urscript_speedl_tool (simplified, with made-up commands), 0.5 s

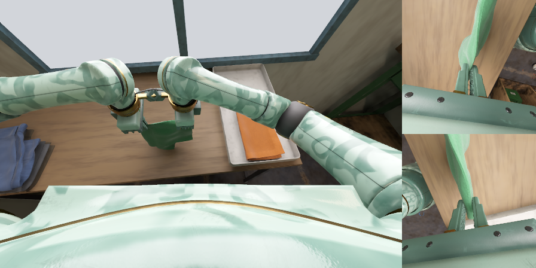R -52 428 248, -6 100 7, -10 -8 99, 15. L -186 423 235, -3 100 9, 10 9 -99, 5. Base. Head 0 64. Camera 1385, 0 90 44, 100 0 0

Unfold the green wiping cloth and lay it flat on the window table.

right: speedl(in_tool([0.022, -0.001, 0.029, 0.01, 0.48, 0.10]), a=5)
right: rq_move(238)
left: speedl(in_tool([-0.011, -0.013, -0.035, -0.02, -0.49, 0.10]), a=5)
left: rq_move(246)
set_base([0.000, 0.000, 0.000])
set_head([0.00, 0.00])
